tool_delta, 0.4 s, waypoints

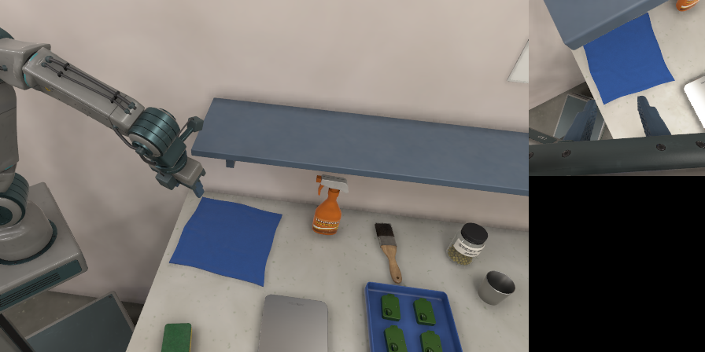R -141 600 625, 14 92 36, 88 5 -47, 53. Camera 1811, 4 67 75, 100 -6 0

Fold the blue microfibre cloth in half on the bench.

R503586583504515485490
